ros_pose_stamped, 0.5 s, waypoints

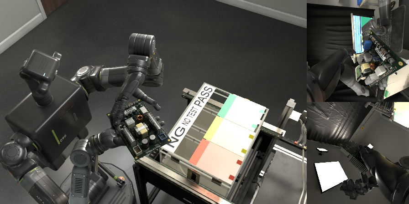R 451 4 1458, 31 34 89, 60 66 -46, 29, tips 52 105 74, 27 144 96, 5 153 102, -18 145 97, -39 123 85. L 452 17 1450, 67 -33 -66, 43 90 0, 96, tips 15 24 116, 21 -118 117, 4 -119 118, -12 -119 114, -28 -116 94. Camera 804 -393 2221, -36 50 -79, 85 53 -4
right_pose: {position: {x: 0.4510, y: 0.0038, z: 1.4575}, orientation: {x: -0.220, y: 0.088, z: -0.350, w: 0.906}}
right_gripper: {position: 0.0289}
right_thumb: {thumb_x: 0.0520, thumb_y: 0.1046, thumb_z: 0.0741}
right_index: {index_x: 0.0268, index_y: 0.1438, index_z: 0.0964}
right_middle: {middle_x: 0.0046, middle_y: 0.1531, middle_z: 0.1018}
right_ring: {ring_x: -0.0177, ring_y: 0.1449, ring_z: 0.0974}
right_little: {little_x: -0.0392, little_y: 0.1226, little_z: 0.0852}
left_pose: {position: {x: 0.4523, y: 0.0170, z: 1.4496}, orientation: {x: 0.203, y: 0.889, z: -0.094, w: 0.400}}
left_gripper: {position: 0.0960}
left_thumb: {thumb_x: 0.0151, thumb_y: 0.0239, thumb_z: 0.1158}
left_index: {index_x: 0.0208, index_y: -0.1180, index_z: 0.1169}
left_middle: {middle_x: 0.0039, middle_y: -0.1185, middle_z: 0.1184}
left_ring: {ring_x: -0.0123, ring_y: -0.1187, ring_z: 0.1143}
left_little: {little_x: -0.0282, little_y: -0.1155, little_z: 0.0938}

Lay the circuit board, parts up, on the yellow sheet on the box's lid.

right_pose: {position: {x: 0.4510, y: 0.0038, z: 1.4582}, orientation: {x: -0.220, y: 0.088, z: -0.351, w: 0.906}}
right_gripper: {position: 0.0288}
right_thumb: {thumb_x: 0.0511, thumb_y: 0.1051, thumb_z: 0.0742}
right_index: {index_x: 0.0268, index_y: 0.1433, index_z: 0.0965}
right_middle: {middle_x: 0.0048, middle_y: 0.1533, middle_z: 0.1021}
right_ring: {ring_x: -0.0178, ring_y: 0.1449, ring_z: 0.0975}
right_little: {little_x: -0.0404, little_y: 0.1222, little_z: 0.0852}
left_pose: {position: {x: 0.4510, y: 0.0173, z: 1.4244}, orientation: {x: 0.208, y: 0.889, z: -0.094, w: 0.397}}
left_thumb: {thumb_x: 0.0151, thumb_y: 0.0237, thumb_z: 0.1156}
left_index: {index_x: 0.0209, index_y: -0.1185, index_z: 0.1165}
left_middle: {middle_x: 0.0039, middle_y: -0.1185, middle_z: 0.1187}
left_ring: {ring_x: -0.0124, ring_y: -0.1187, ring_z: 0.1138}
left_little: {little_x: -0.0281, little_y: -0.1153, little_z: 0.0941}
